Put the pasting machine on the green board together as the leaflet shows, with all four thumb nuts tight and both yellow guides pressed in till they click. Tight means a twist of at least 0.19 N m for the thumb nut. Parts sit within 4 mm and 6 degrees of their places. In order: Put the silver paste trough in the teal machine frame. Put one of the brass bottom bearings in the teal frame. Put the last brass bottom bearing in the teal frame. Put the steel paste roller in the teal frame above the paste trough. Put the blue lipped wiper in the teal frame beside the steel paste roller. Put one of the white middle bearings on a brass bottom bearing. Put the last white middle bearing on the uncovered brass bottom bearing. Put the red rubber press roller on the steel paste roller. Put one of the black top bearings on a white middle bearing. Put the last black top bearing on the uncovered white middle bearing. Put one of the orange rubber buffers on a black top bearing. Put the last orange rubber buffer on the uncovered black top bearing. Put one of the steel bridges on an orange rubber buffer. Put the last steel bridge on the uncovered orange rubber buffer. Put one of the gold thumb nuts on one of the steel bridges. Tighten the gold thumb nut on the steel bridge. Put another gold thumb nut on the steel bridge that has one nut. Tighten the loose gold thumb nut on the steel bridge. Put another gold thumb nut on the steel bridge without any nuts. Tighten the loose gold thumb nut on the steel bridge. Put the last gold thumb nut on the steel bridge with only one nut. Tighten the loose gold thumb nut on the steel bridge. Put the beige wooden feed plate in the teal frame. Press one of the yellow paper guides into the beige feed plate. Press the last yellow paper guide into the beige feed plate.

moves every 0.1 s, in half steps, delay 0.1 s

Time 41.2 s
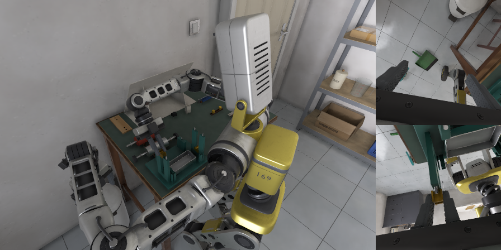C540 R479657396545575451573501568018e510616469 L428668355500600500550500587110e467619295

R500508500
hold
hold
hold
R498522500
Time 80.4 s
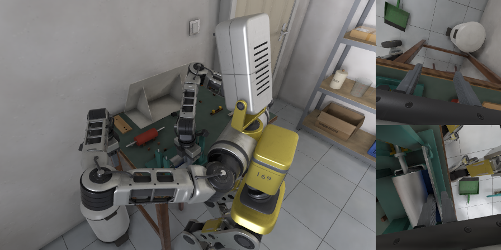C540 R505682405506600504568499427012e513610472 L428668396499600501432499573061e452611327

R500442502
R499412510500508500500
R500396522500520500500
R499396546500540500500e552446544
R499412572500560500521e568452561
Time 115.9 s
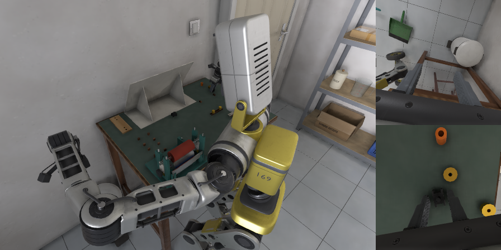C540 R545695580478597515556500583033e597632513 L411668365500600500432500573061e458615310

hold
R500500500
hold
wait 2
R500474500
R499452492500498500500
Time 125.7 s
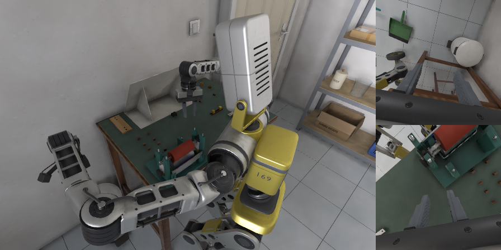C540 R505655454505598482403500476033e554619511 L411668365500600500432500573061e458615310

R457554602512562501500
R457554602510562499500e519516506
R457556602510562499500e510512503
R457556602510562497500e496512500
R459554600511560495500
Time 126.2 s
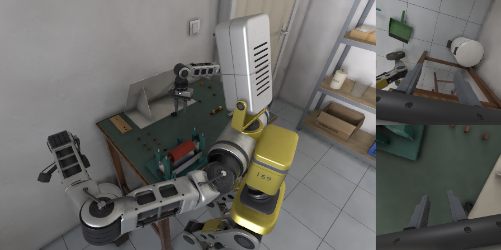C540 R493669481497600491406501534033e561624513 L411668365500600500432499573061e458614310

R460552598511560495500
R462550593509558495500
R470542573506546497500
R479530550504530498500
R487514525504516498500
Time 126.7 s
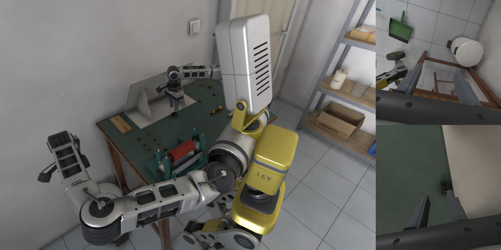C540 R484682505500600498433501574033e555628512 L411668365500600500432500573061e458615310

hold
hold
hold
R506516497500500502500
R511532495500502502500
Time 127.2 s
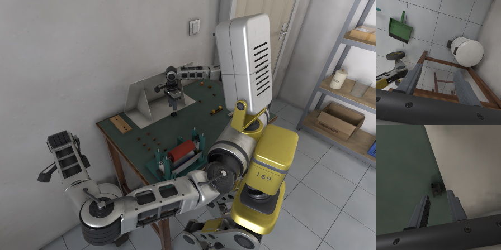C540 R482685509501600500441500581033e553629511 L411668365500600500432500573061e458615310

R508538497
R502534500
R500532500
R500526500
R500516500
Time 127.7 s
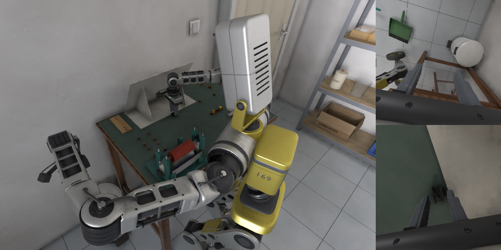C540 R483693509500600500442500581033e555633511 L411668365500600500432500573061e458615310

R500506500
hold
hold
R500500500500500502467
hold
hold
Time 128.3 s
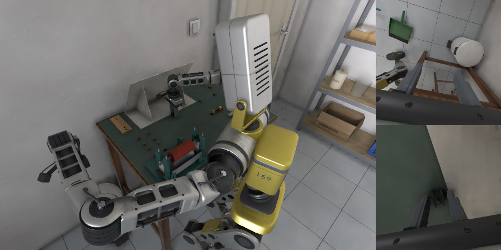C540 R483695509499600500442499581031e555634511 L411668365500600500432500573061e458615310

hold
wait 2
R499482486500506500500e498488500
R499466468500512500500e496478502
R496456439500522500500
R497454415498530498500
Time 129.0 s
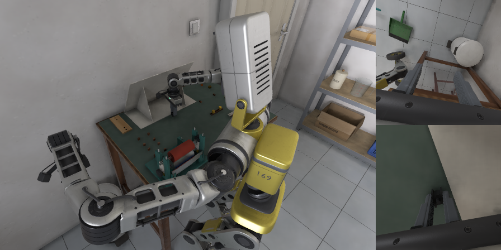C540 R483692505499600500446499584018e555631511 L411668365499600500432499573061e458614310

R494448401498536500500
R497452395500538500500
R495454393500538500500
R495452393498540500500
R495452395498540500500e450470475
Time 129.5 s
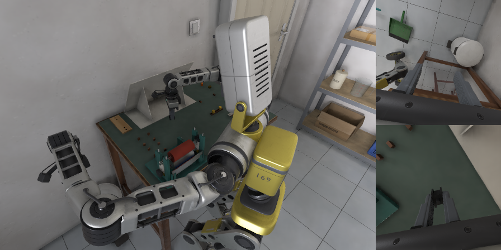C540 R482679479499600501475499597018e548627509 L411668365500600500432500573061e458615310

R495452395500540500500
R495452393500540500500
R495452393498538500500
R495452395498538500500
R495452395500540500500
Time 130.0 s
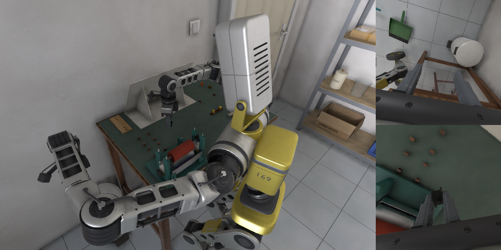C540 R481666450499600501512499599018e533619500 L411668365500600500432500573061e458615310

R495452395500540500500
R495452395498540500500e449456430
R495452395498540502500e456452425
R495452393500540502500
R495454393500538500500
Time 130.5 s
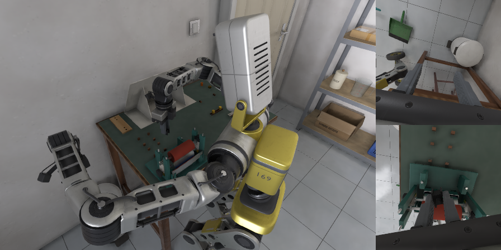C540 R480653422499600501547499588018e519608481 L411668365500600500432499573061e458614310

R497462397500538500500
R497496415498532502500
R496532437498524502500
R497550468
R499546490500504500500
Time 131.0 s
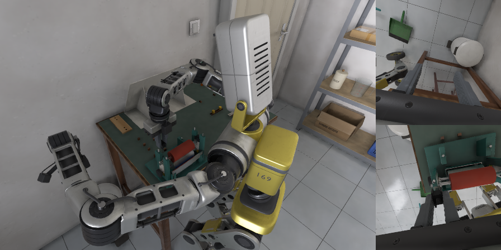C540 R479649397499600501572500570018e511602461 L411668365500600500432500573061e458615310

R502528500500500500500
R500510500
hold
hold
R502506500
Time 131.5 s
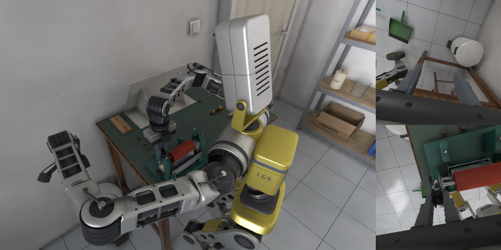C540 R479655396499600501573500569018e510605461 L411668365500600500432500573061e458615310

R502512498
R500512500
R500508500
R500508500498500500500
R500508500
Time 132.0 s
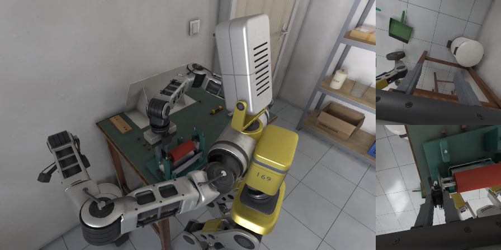C540 R479657396499600501573500569018e509606461 L411668365500600500432500573061e458615310

hold
hold
hold
R500518498
R500538498e496510500
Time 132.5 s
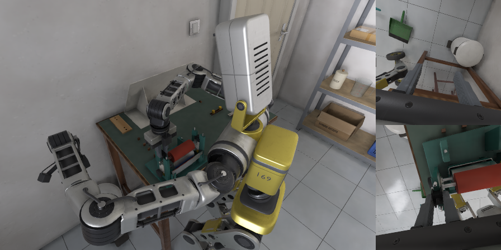C540 R479658396499600501573500569018e509607461 L411668365500600500432500573061e458615310

R500542498
R500532498
R500524498
R500516498
R500508498
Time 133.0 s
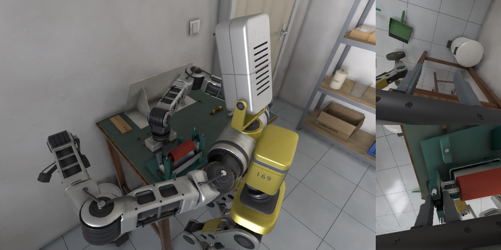C540 R479667396499600501573500568018e509610462 L411668365500600500432500573061e458614310

hold
hold
R500502498500500500514
R500502498500500500509
hold
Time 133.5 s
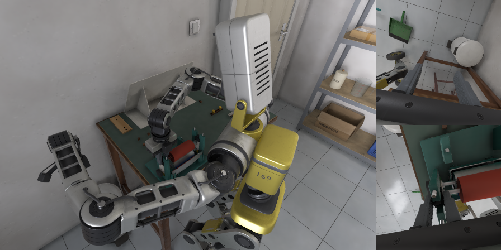C540 R479668396499600501573500568032e508611461 L411668365500600500432500573061e458614310

hold
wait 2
R500474502
R500444502
R498414500
R501402508500500500505
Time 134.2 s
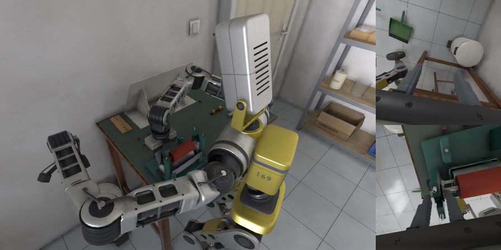C540 R479662396499600501573500569027e509608461 L411668365500600500432500573061e458614310

R511424545504500502500
R521460589506500505500
R527492611506500505500e547490591
R528510618508500505500
R528520616509500507500
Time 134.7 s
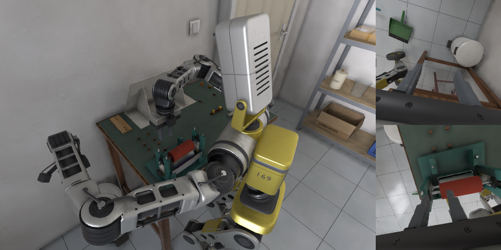C540 R483647412496600504573500568032e517601474 L411668365500600500432500573061e458614310

R528524616507502507500
R528526618508502505500
R528524618510500505500
R528524616510500505500
R528524614508500505500
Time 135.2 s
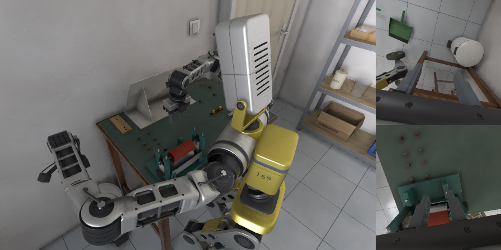C540 R490653443490599511573500568032e535606497 L411668365500600500432500573061e458614310

R526524615507500507500e595524554
R526524615507502507500e598524544
R528524614507502507500e599530536
R528524614508500505500e598530528
R526522615510500505500
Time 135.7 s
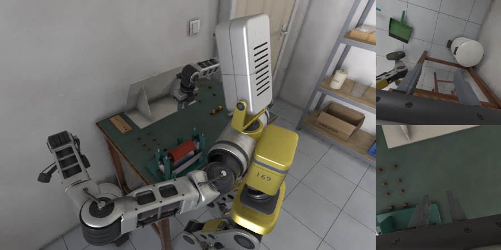C540 R497659475484597517574501568032e561614512 L411668365500600500432500573061e458615310

R526522615509502507500
R528524616507502507500
R528524616507500507500
R526524615509500507500
R526522613509500507500
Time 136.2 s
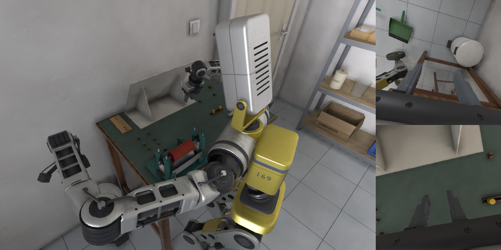C540 R505666506478595524574500568032e585622514 L411668365500600500432499573061e458614310

R528522614507500507500
R528522616507502507500
R528524616508502505500
R526522613507500507500
R526522615509500507500
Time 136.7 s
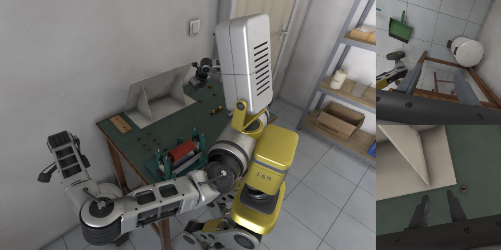C540 R512672537473591530574500567032e598626512 L411668365500600500432499573061e458614310

R526522615509502507500
R526522613507502507500
R526522613507500507500e488498503 Le500502500
R524522615509500507500
R524520615509500507500
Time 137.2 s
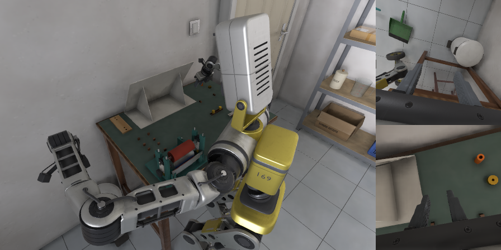C540 R519678566468588536574500567032e599628512 L411668365500600500432499573061e458615310

R525524611507500507500
R521520605507500507500
R515514584505502507500
R508510557504502504500
R501506528504500502500
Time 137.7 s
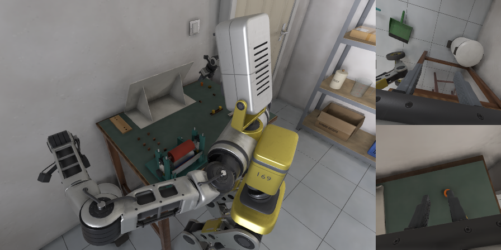C540 R526684597463583542575500567032e587630514 L411668365500600500432499573061e458615310

hold
hold
hold
R502516498500500502500
R509532495
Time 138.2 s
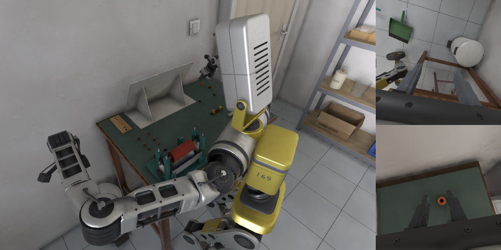C540 R527685601462582543575499567032e583632515 L411668365500600500432500573061e458615310

R506538497
R502536498
R500532500
R500526500
R500516500
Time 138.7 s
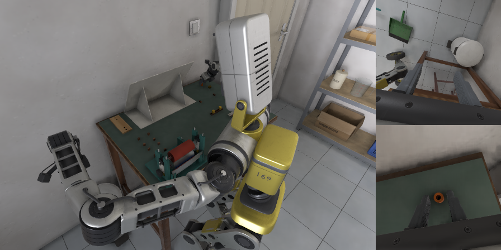C540 R528694600462582543575500567032e583635514 L411668365500600500432500573061e458615310

hold
hold
hold
R500500500498500500468
hold
hold
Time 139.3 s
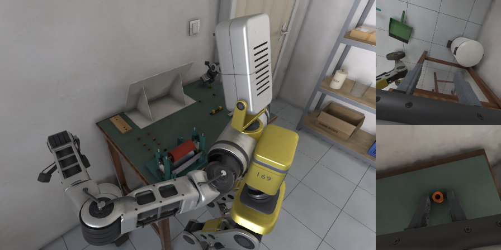C540 R528696600462582543575500567023e582636514 L411668365500600500432500573061e458615310

hold
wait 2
R496484481500492500500
R492470461500480500500e546474499
R492466437500468500500
R488470418500458502500
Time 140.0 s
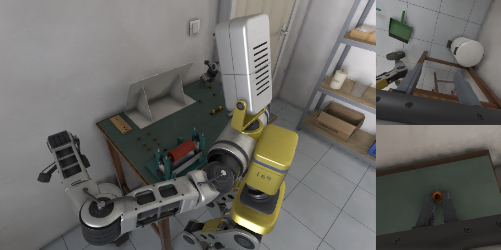C540 R527693596459582540570500572016e587633514 L411668365500600500432500573061e458615310

R486470404500450502500
R485470396498446500500
R484466386498440500500
R483464378498436500500
R485464374498434500500
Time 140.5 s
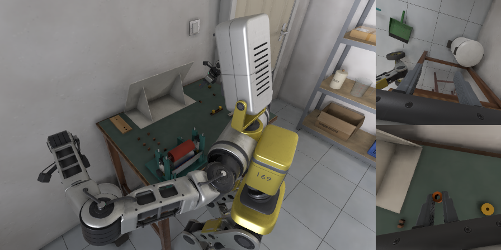C540 R524684570445582518531500595016e604630510 L411668365500600500432500573061e458615310

R485462374498434500500
R487462374498434500500
R487462374500434500500
R489462374500434500500
R491462374498434500500
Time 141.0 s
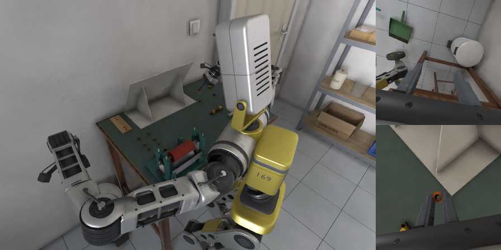C540 R520674536445582484471500596016e611628507 L411668365500600500432500573061e458615310

R491464374498434500500
R491464374498434500500
R493462375498434500500
R493462377498434500500e456496518
R493464379498434500500e446490520 Le500496502
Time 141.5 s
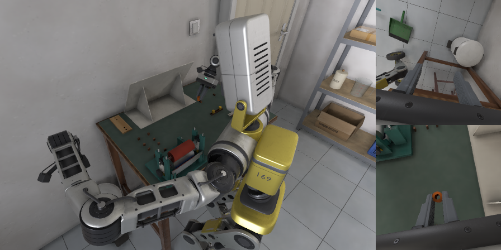C540 R518665503465582455422500563016e607628509 L411668365500600500432500573061e458615310

R494464379498434500500
R496466381500434500500
R496468381500434500500
R496470383498434500500
R496470383498434500500
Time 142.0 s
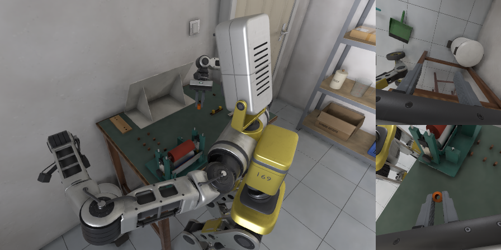C540 R517656473494582443401501512016e588625514 L411668365500600500432500573061e458614310

R496474383498436500500e374480493
R494480385498436500500e364478478
R493492389500436500500e359486463
R495506397500440500500e372492455
R497526431498462502500
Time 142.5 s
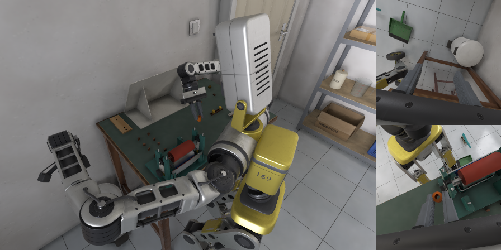C540 R516650439532582452416501446016e553621510 L411668365500600500432500573061e458614310

R499538470498484502500
R501530494
R500512500500500500500
hold
hold
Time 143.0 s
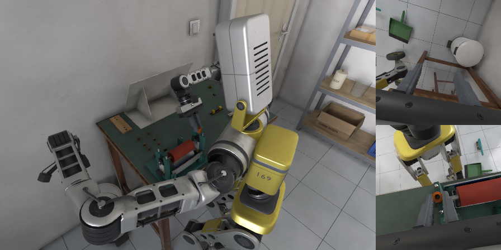C540 R516656429540582458427500432016e542623505 L411668365500600500432500573061e458614310

R498508502
R498518504
R497522506
R500520504
R500516502500500502500
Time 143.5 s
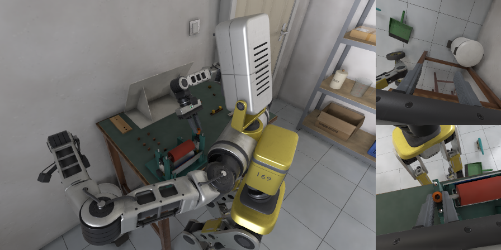C540 R516659430540582458427501432016e542625506 L411668365500600500432500573061e458614310

R498512502
R498508502
R498508502
hold
R500506502
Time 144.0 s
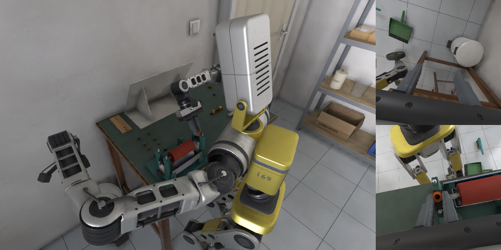C540 R516661430539582458427500432016e542626506 L411668365500600500432499573061e458614310

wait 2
R498504502
R498502500
hold
R500502498
R502502500
R502502502
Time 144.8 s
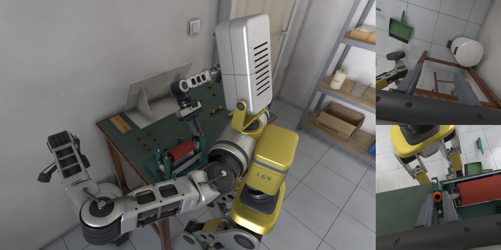C540 R516661430539582458427500432016e542626506 L411668365500600500432500573061e458614310

R502502504
R502502504
R500502504
R498502504
R496502504
R494502501
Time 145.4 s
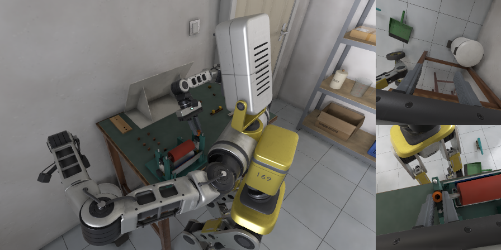C540 R516661430539582458427499432016e543626506 L411668365500600500432499573061e458614310

hold
R494504499
R496504500
R498504500
R500506502
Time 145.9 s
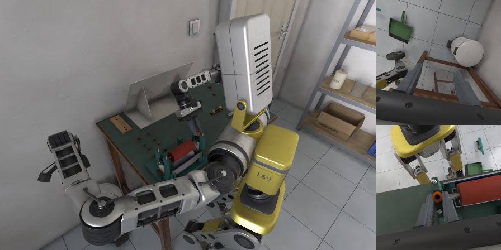C540 R516661430540582458427500431016e542626506 L411668365500600500432499573061e458614310

hold
hold
R498504500e500492500
R498502500
R500502498
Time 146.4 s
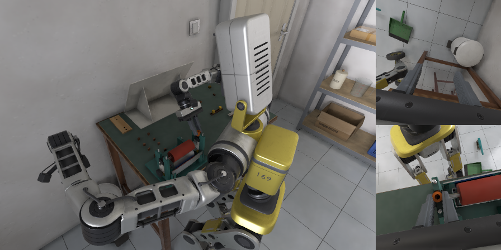C540 R516661430539582458427500432016e542626506 L411668365500600500432499573061e458614310

R502502498
R504502502
R504502504
R500502504
R497502506
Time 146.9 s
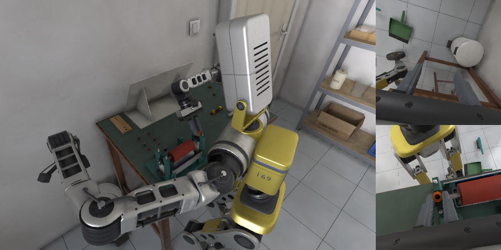C540 R516661430539582458427499432016e543626506 L411668365500600500432500573061e458614310

R495502506
R493502505
R492502501
R492502499
R494502499
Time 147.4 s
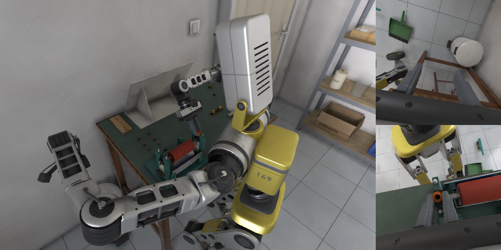C540 R516661430540581457427500431016e542626506 L411668365500600500432499573061e458614310

R498502498
R500504500
hold
R500502502
R498502504
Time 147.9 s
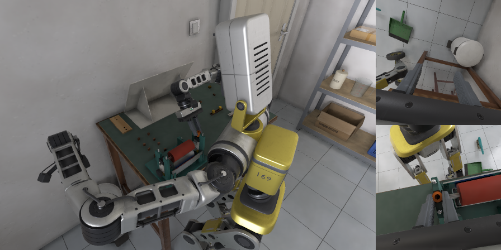C540 R516662430539582458427500432016e542626506 L411668365500600500432500573061e458614310

hold
hold
R498506504
R498510504
R498510504
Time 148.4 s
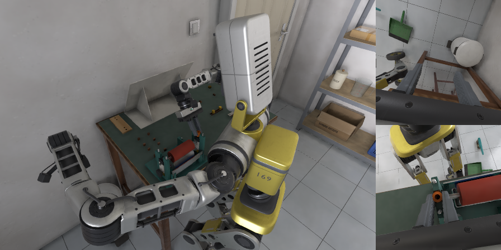C540 R516662430539582458427500432016e543626506 L411668365500600500432499573061e458614310

hold
hold
hold
R498502502502500500514
R498502502502500500510
hold
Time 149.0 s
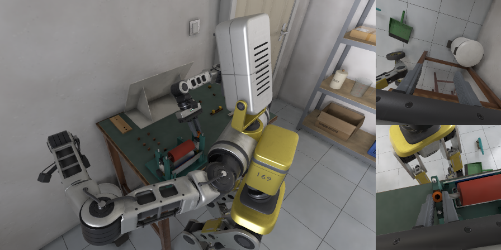C540 R516663430539582458427500432028e543627506 L411668365500600500432499573061e458614310

hold
hold
hold
R500472500
R502444504500502500500
R512422521502512502500e529458511
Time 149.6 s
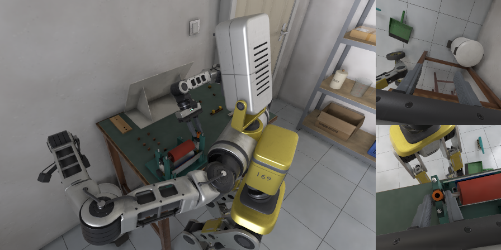C540 R515661430539582458427500432026e542626506 L411668365500600500432500573061e458614310

R525418545506524505506e568454527
R543446573509538507500e611472538
R553484594511548507500e649498540
R558512603512552505500e662514525
R558528605514552503500e662524507
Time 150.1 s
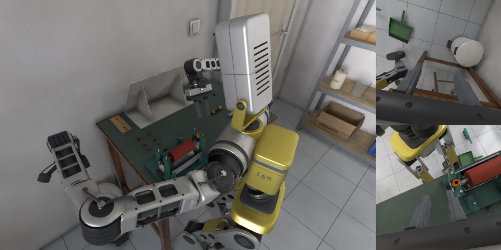C540 R523646445523586455411499454032e565618513 L411668365500600500432500573061e458614310

R560538603516552502500e658528488
R562542601516552502500
R566544597516554500500
R571546594518554498500
R577548588519556496500
